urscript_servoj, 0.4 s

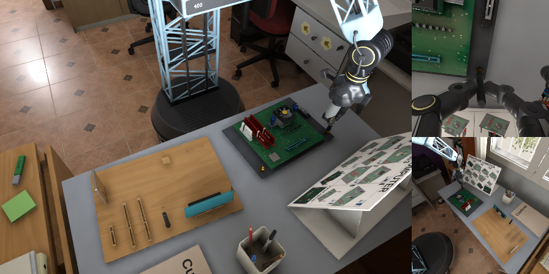R joints -3 50 13 90 -12 41 -80, 782 156 838, -1 4 -100, -18 98 4, 6, tips 0 -16 175, 30 94 176, 0 14 178, -30 94 176. Torso joints 506. Camera 1147 -508 1552, -55 27 -79, 45 89 -1
servoj([-0.0437, 0.8759, 0.2287, 1.5742, -0.2106, 0.7166, -1.3976])
rq_move(245)
set_thumb([0.000, -0.016, 0.175])
set_index([0.030, 0.094, 0.176])
set_middle([0.000, 0.014, 0.178])
set_ring([-0.030, 0.094, 0.176])
set_torso([0.506])

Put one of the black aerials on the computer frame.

servoj([-0.1891, 0.8497, 0.0205, 1.6021, 0.0223, 0.6624, -0.7848])
rq_move(255)
set_thumb([0.000, -0.005, 0.171])
set_middle([0.000, -0.003, 0.171])
set_ring([-0.030, 0.094, 0.177])
set_torso([0.505])
